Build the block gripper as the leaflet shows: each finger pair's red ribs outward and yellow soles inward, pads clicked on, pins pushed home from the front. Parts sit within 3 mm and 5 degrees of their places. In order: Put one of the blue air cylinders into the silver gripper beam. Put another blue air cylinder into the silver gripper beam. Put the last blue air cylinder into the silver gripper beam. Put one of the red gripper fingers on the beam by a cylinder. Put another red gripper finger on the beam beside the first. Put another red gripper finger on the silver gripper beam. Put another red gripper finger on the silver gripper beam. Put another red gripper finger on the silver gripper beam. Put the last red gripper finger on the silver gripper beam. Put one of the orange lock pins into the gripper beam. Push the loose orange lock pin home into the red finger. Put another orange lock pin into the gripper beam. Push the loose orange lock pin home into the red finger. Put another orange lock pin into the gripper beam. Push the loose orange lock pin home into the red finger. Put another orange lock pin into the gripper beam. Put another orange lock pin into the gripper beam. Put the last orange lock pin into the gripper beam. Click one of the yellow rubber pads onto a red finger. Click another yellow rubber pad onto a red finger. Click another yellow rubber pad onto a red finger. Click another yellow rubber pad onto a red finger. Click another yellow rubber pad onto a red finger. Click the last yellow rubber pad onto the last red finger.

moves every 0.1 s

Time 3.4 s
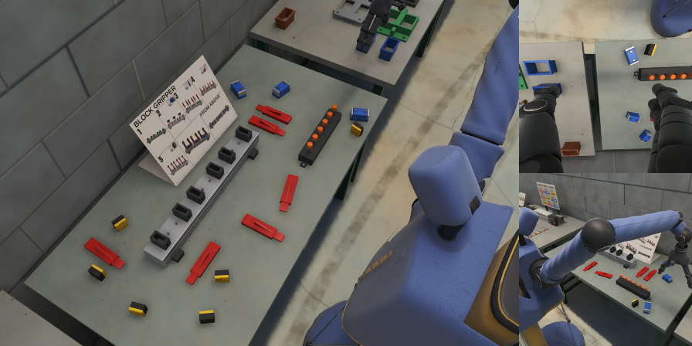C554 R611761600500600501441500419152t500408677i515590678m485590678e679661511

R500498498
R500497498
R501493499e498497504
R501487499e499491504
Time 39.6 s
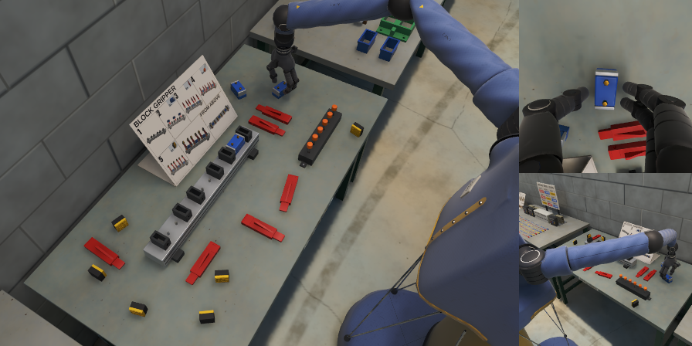C554 R525830604500600501569501428055t500460677i515538679m485537679e618701559

R501511499t500505500i500494500m500494500
Rt500506500i500494500m500494500
R501499498t500506500i500494500m500494500
Rt500506500i500494500m500494500
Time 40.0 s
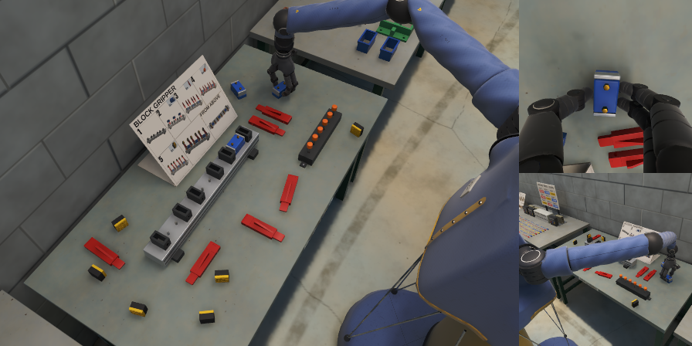C554 R525833604499600501569501428041t500467677i515531678m485530679e618703559

Rt500506500i500494500m500494500
Rt500505499i500496499m500495499
Rt500516495i500488496m500487496
Rt500526489i500480492m500479492
Rt500529487i500477491m500477491
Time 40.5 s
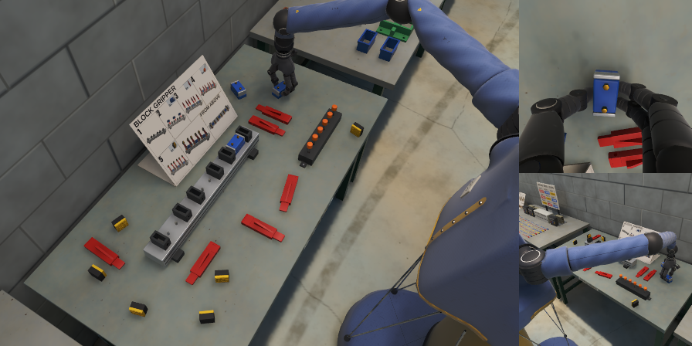C554 R525833604499600501569501428034t500471677i515528678m485528678e618703559

R501497499t500529488i500476492m500476492
R501491498m500476492
R500482497
R498469493
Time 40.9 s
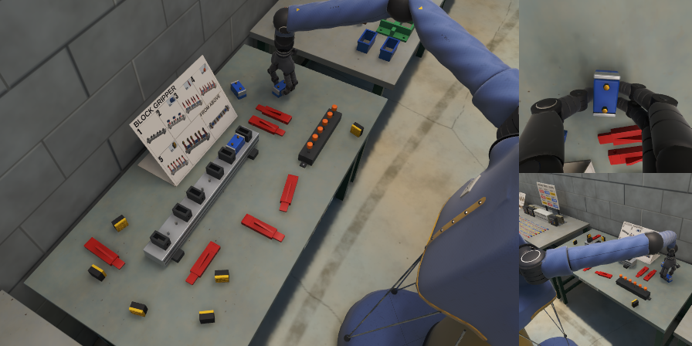C554 R525830604499600501569501428034t500472676i515528678m485527678e619702560

R494459487500499500500
R487454473
R480454461500498500500e488476492
R477454453500497499500e484475489
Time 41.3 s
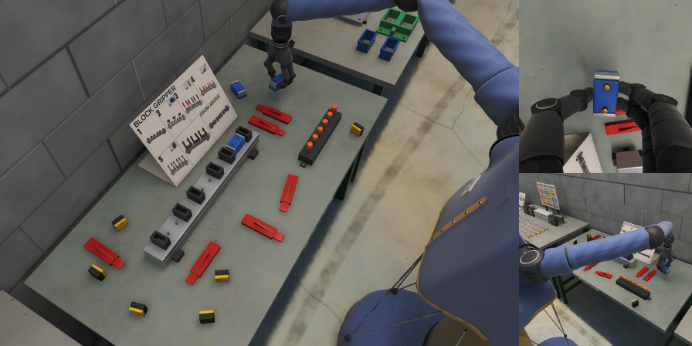C554 R520813594499600502571502429033t500472676i515528678m485527678e620691559

R475454450500497499500e483478488
R475456450499497499500e482481487
R475458450499497499500e479481485
R475468449e476485484
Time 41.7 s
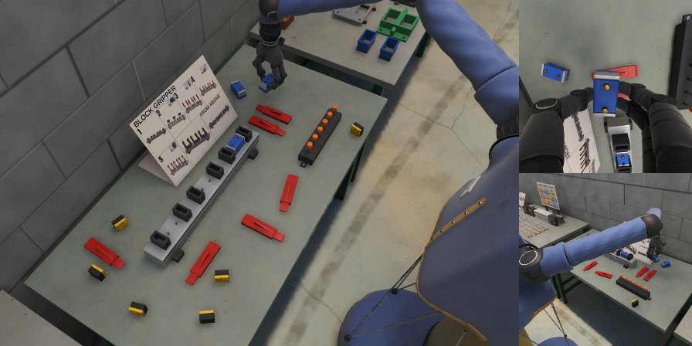C554 R509794573499600502574502433033t500472676i515528678m485527678e614680554

R475480449499498500500e474492484
R475490450500497500500
R475495450500497500500
R475498450499497500500e469495479
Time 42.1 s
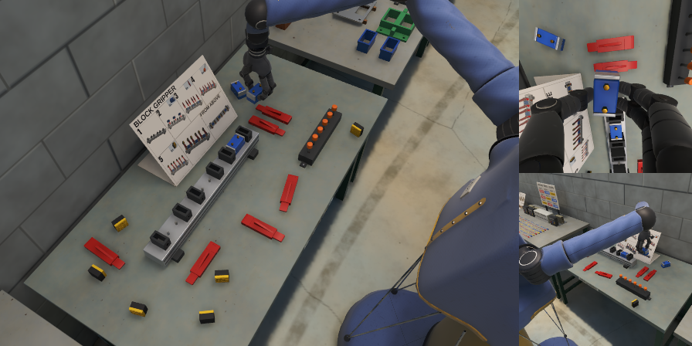C554 R497789551499600502576502435033t500472676i515528678m485527678e604677548

R476498451500497500500e468488475
R476496451500497500500e469494476
R476498449500497500500e469502477
R476499451500497500500e470505477
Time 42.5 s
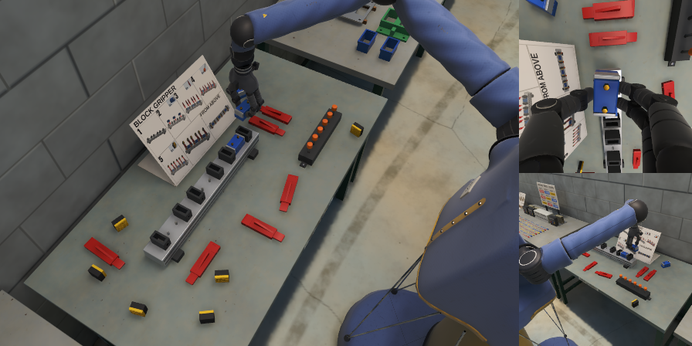C554 R486789529500600502579501439033t500472676i515528678m485527678e591673537

R475498451499497500500e470504475
R475498451499497500500
R476498451500497501500
R476498450500497501500
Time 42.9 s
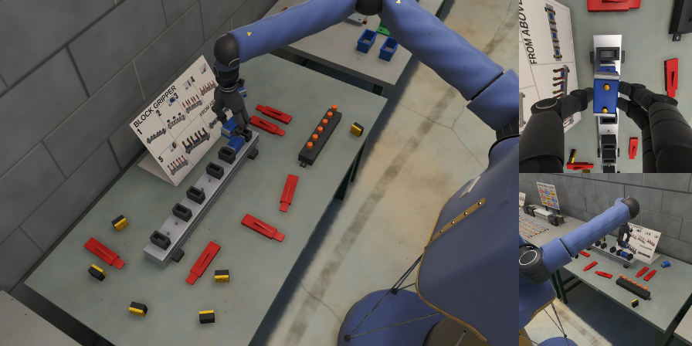C554 R474789508500600501582501443033t500472676i515528678m485527678e578673526

R476498451500497500500
R476500451500497500500
R476504450e469507463
R476513451500498501500e468513462
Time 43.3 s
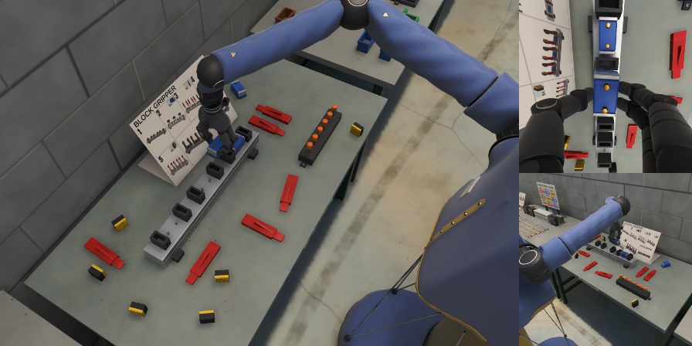C554 R463791487500600501584501446033t500472676i515528678m485527678e565675512

R476523452500497501500
R480531460500497501500
R486532470
R493525484
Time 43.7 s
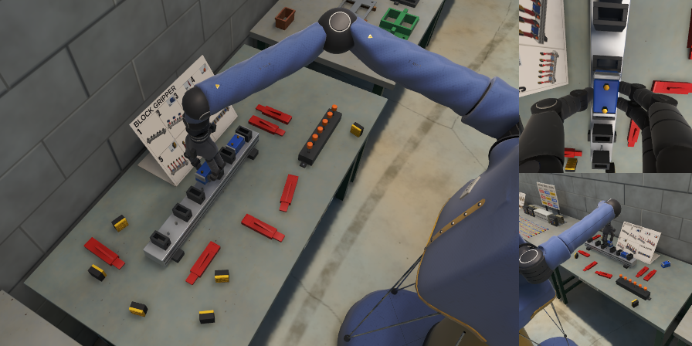C554 R453804470500600501586501449033t500472676i515528678m485527678e554685499

R498515494
R501506498
hold
hold
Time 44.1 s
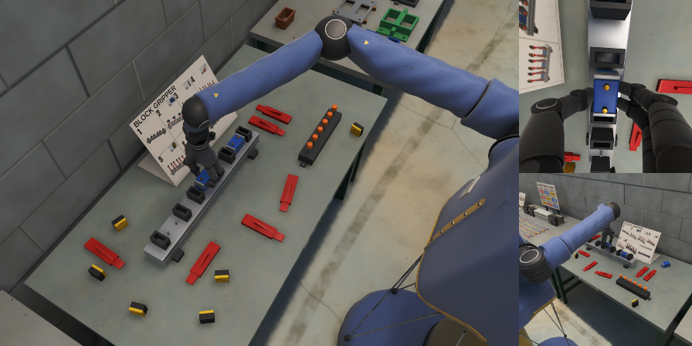C554 R453808468499600501586501449033t500472676i515528678m485527678e553688498

hold
hold
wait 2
R501498499501499500500
R501498500
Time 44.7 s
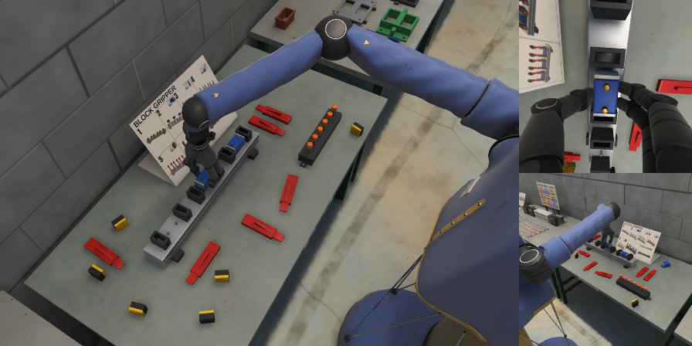C554 R453808468499600501586502449033t500472676i515528678m485527678e553688498

hold
hold
hold
R500499499
R500501499
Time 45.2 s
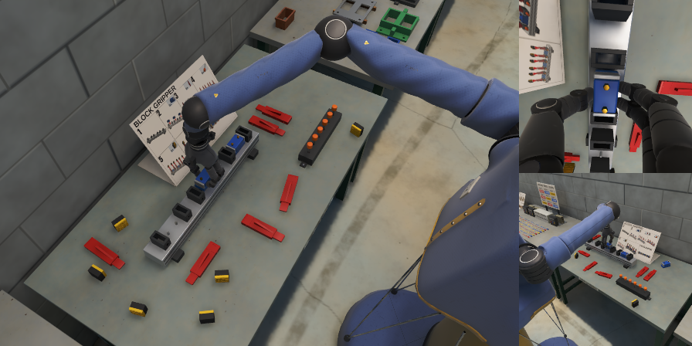C554 R452809469499600502586502450033t500472676i515528678m485527678e553688498

R501502498
R501503498
R500504498
R500506499
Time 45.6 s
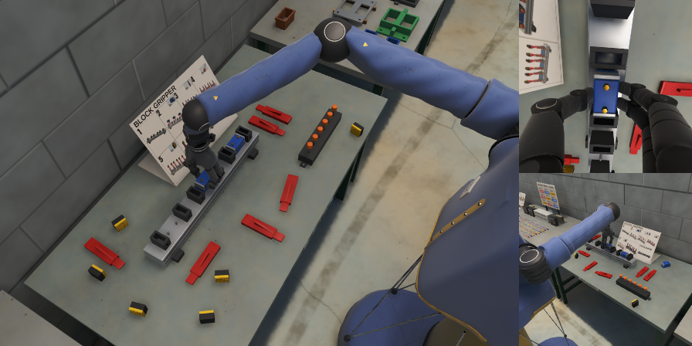C554 R452811469499600502586502450033t500472676i515528678m485527678e553690498

R501506499
R501507499
R500507499
R500505499
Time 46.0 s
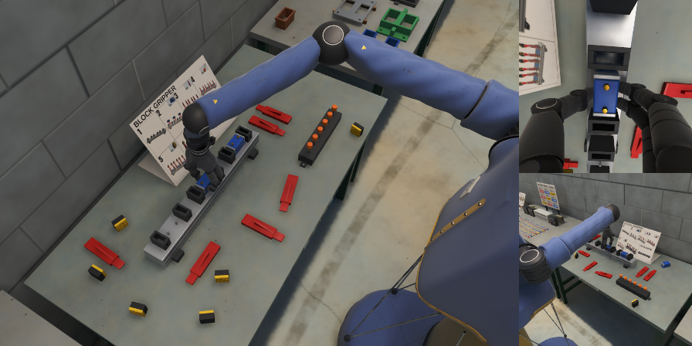C554 R452815468499600502586501450033t500472676i515528678m485527678e552692497

R501501499
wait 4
R501500499t500515495i500488496m500487496
R501498499500500500500t500499500i500499500m500499500
Rt500499500i500501500m500501500
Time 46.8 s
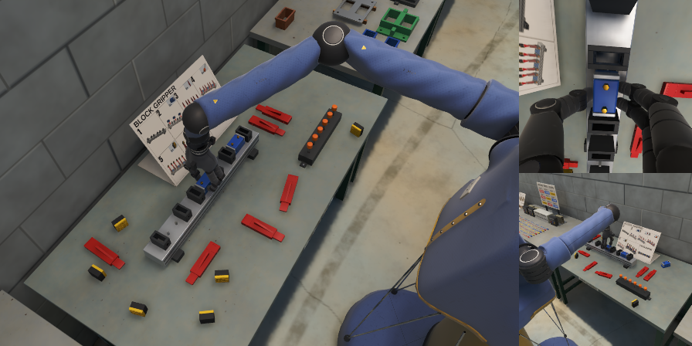C554 R452815468500600501586501450036t500470676i515528678m485528678e552692497

Rt500498500i500503500m500503500
Rt500497500i500504500m500504500
Rt500493500i500507500m500508500
Rm500506500
Rt500497500
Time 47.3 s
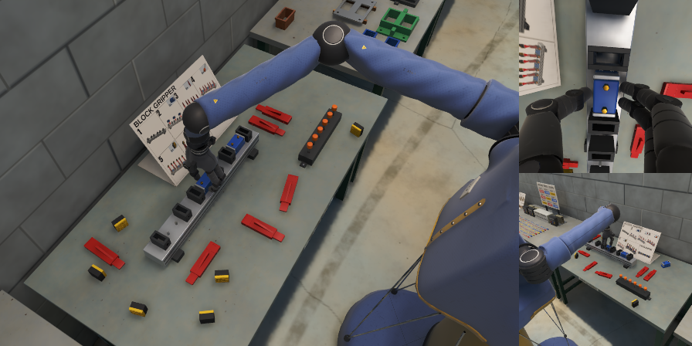C554 R453815469499600501586501450049t500463677i515535678m485535678e552692497

Rt500499500
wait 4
R500499498
hold
hold
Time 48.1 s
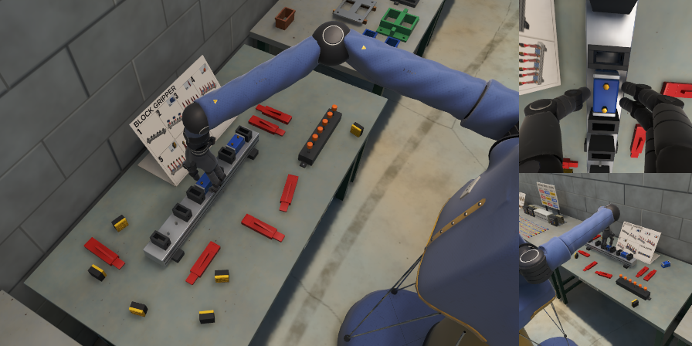C554 R452815468499600501586501450051t500462677i515536678m485536678e552692497

hold
R501477499
R501457498
R501457498
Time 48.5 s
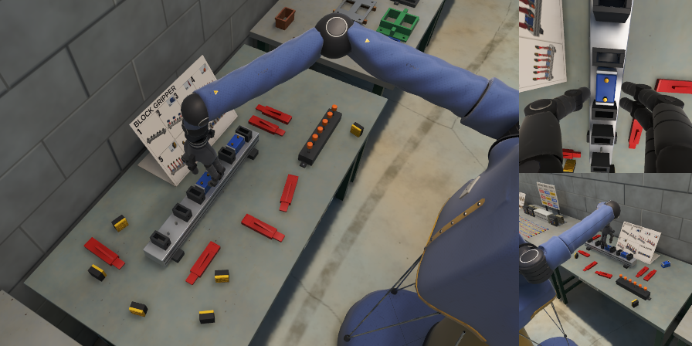C554 R452803468499600501586502450052t500462677i515536678m485536678e554687498

R501470497e500485494
R500484499e498492493
hold
hold
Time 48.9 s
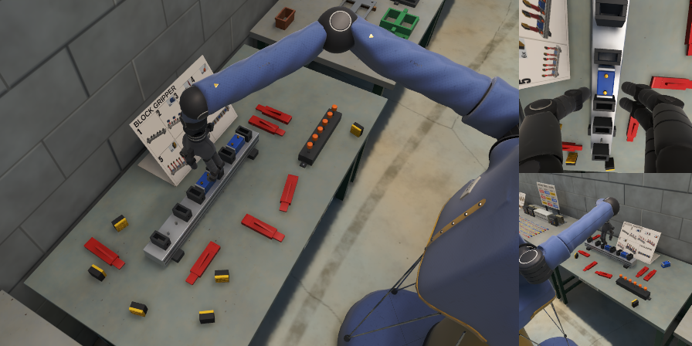C554 R452798468499600501586501450052t500462677i515536678m485536678e554681497

R501499498
hold
B504504506
B512511517
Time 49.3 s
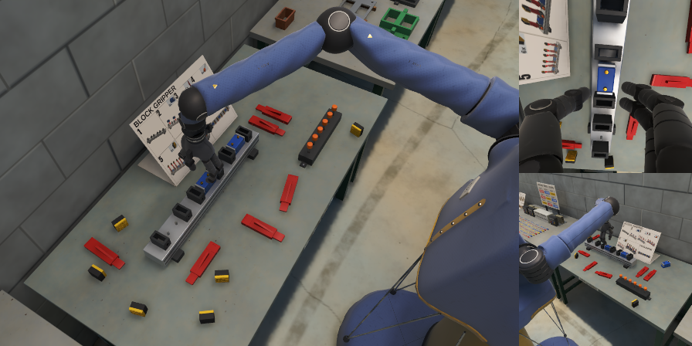C554 R450797465499600501587502451052t500462677i515536678m485536678e552681496

B520518527
B527524536
B533530544
B537534550
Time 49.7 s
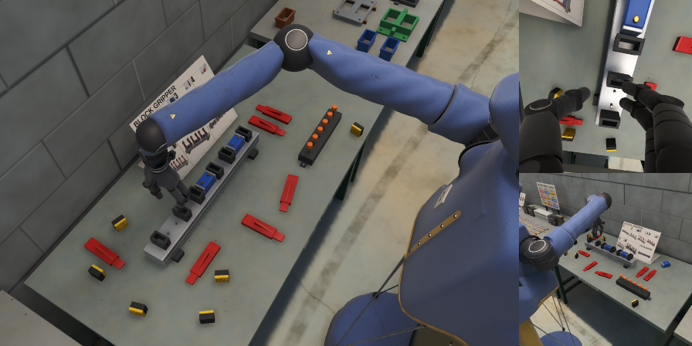C554 R422798435499600501592501462052t500462677i515536678m485536678e524682479

B538536553
R503497499500500500500 B537536552
B535533548
R502497500 B531528543
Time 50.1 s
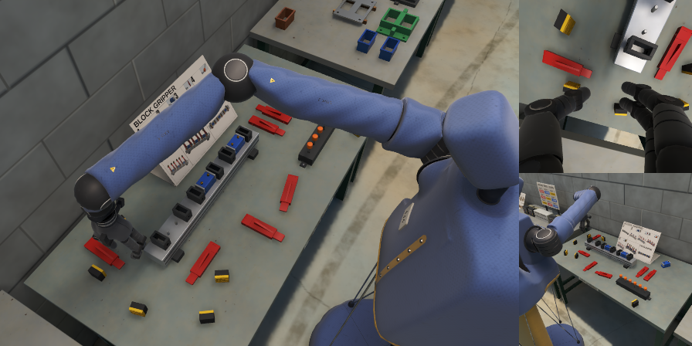C554 R395798392499600501597501476052t500462677i515536678m485536678e488681453

B525523535
B518517524
B509509513
hold
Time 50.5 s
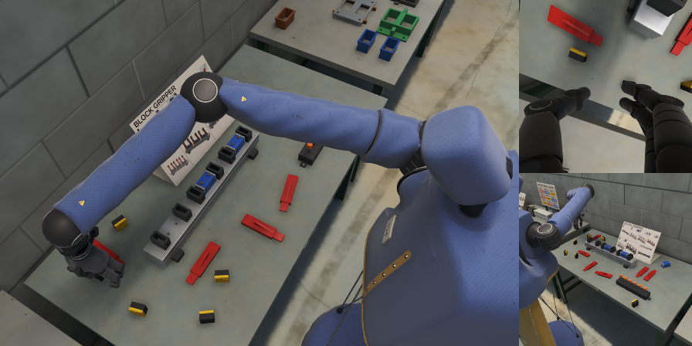C554 R385798373499600501598501482052t500462677i515536678m485536678e472681437

hold
hold
hold
hold
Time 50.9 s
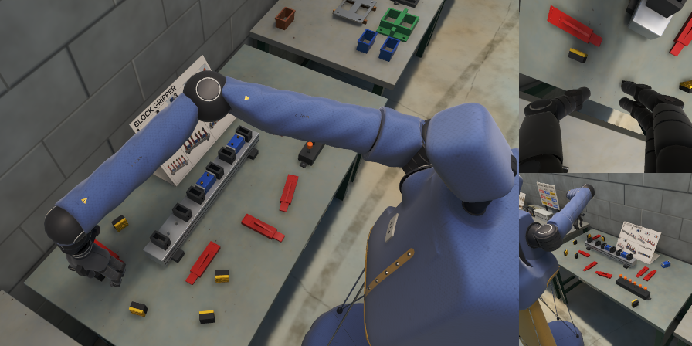C554 R386798374499600501598501482052t500462677i515536678m485536678e472681436

hold
hold
hold
hold
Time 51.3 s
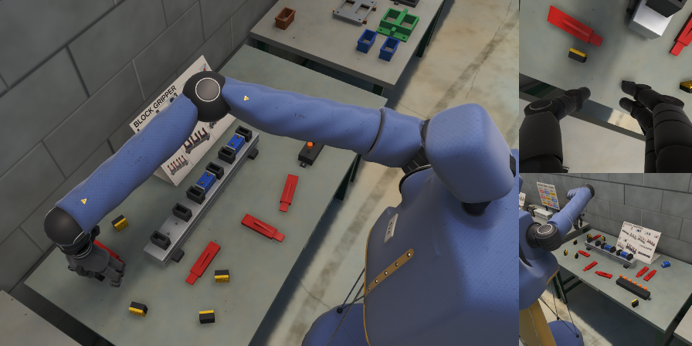C554 R386798374499600501598501482052t500462677i515536678m485536678e472681436

R501497499
R501490500t500492500i500508500m500508500
R503480503
R508466516500498500500
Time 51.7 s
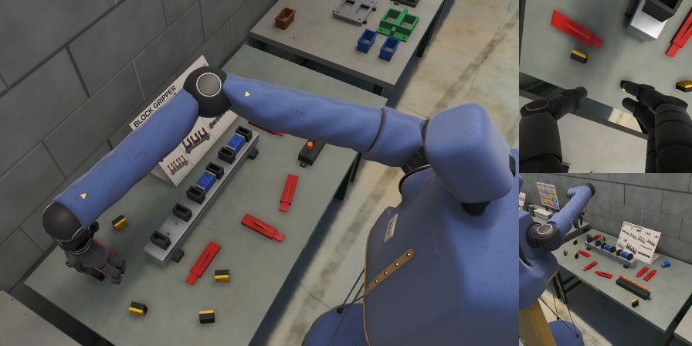C554 R387792376499600501598501483064t500456677i515543678m485542678e473679438

R514456532500497500500
R520456547500496500500
R523463554500495500500e521471546
R523477556500495499500e524468541
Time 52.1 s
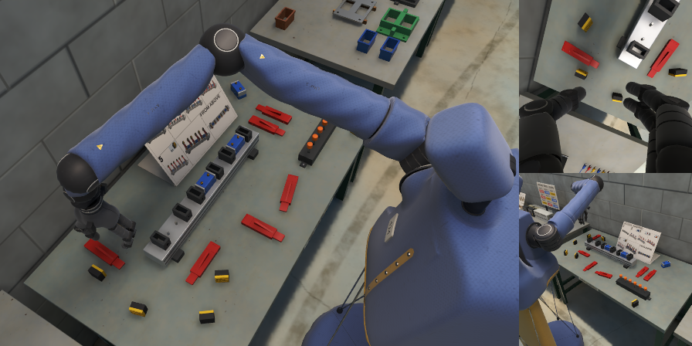C554 R395775397497600501599503489067t500455677i515544678m485544678e482665457

R523490556500495499500e523477540
R523496556500495499500
R523498557500495499500
R523499557500495499500
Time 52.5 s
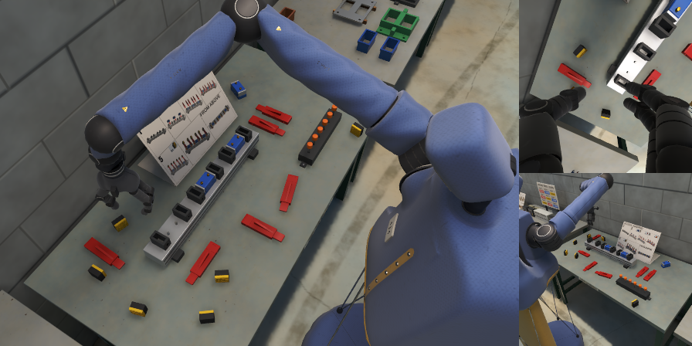C554 R405774422498600500600502497067t500455677i515544678m485544678e493657478

R523498556501495499500e525496539
R524498556501495499500e527496538
R524498555500495499500e528499538
R523498555500495500500e528505539
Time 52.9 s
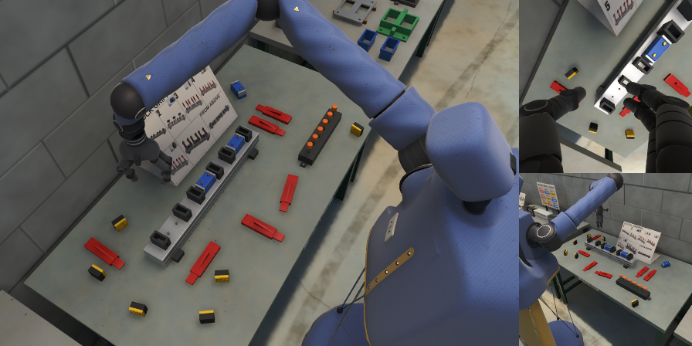C554 R416774448498600500600502505067t500455677i515544678m485544678e507655497

R522498555501495500500e528509538
R523499557501495499500e529507535
R523498556500495499500e530503531
R523498555500496500500
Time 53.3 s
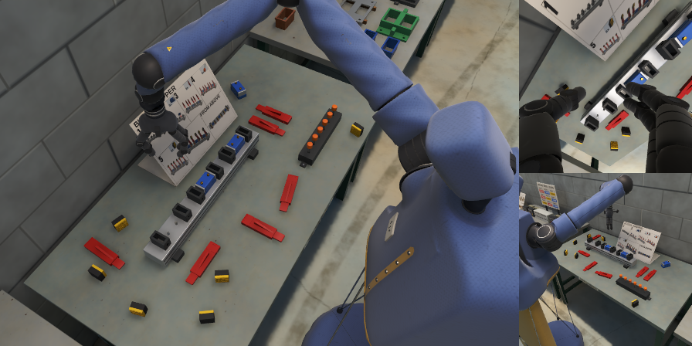C554 R426774473498600500599502513067t500455677i515544678m485544678e522657513

R523498554501496500500
R523498555501495500500
R523498556501495499500e530503523
R523498556501495499500e529503520
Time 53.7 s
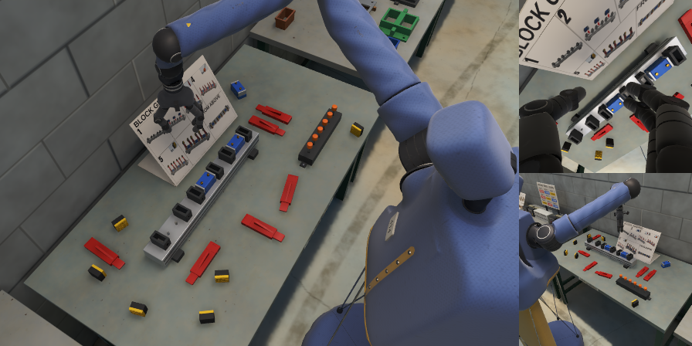C554 R436773499499600500598501520067t500455677i515544678m485544678e537658526

R522498555501495500500e529505520
R522498555501495500500e528507519
R523497555501495500500e527507517
R523498555501495500500e526507515
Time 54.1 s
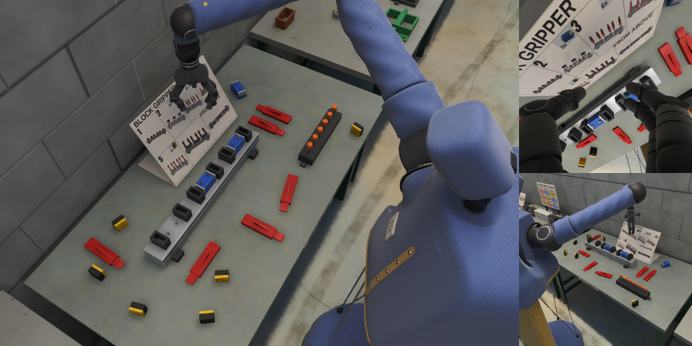C554 R446773524498600500596502528067t500455677i515544678m485544678e552660535

R523498556501495500500e524507514
R523498556501495500500e521507512
R523498555501496500500
R522498555501496500500
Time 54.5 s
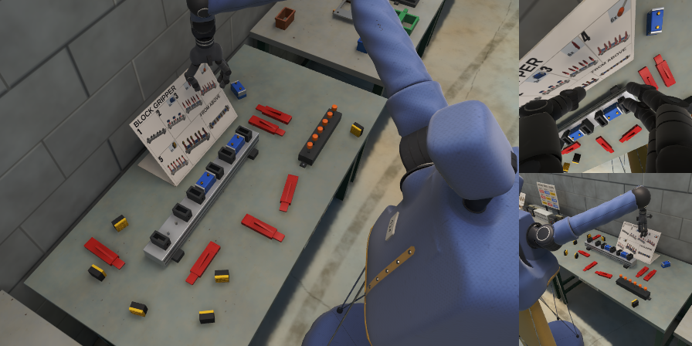C554 R457773549498600500594502535067t500455677i515544678m485544678e564663541

R522498555501495500500
R523498556501495500500
R523497556501495500500
R523497556501495499500
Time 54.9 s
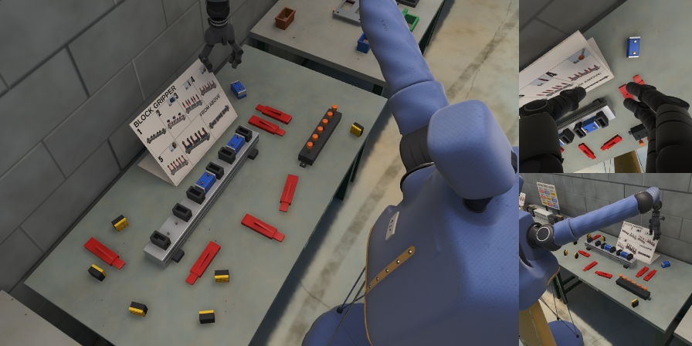C554 R467773575498600499591502542067t500455677i515544678m485544678e572667545

R522499555501495500500e502517506
R522508554502495500500
R522519553502496500500
R516529541501497500500
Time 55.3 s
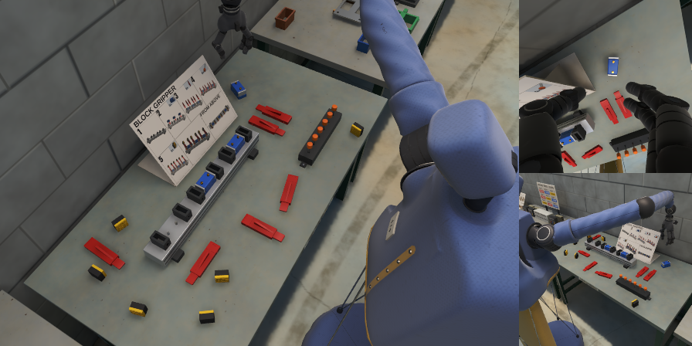C554 R477780599498600499587502549067t500455677i515544678m485544678e574674547

R511538526501498500500
R505541512e491529504
R502540502
R501541498
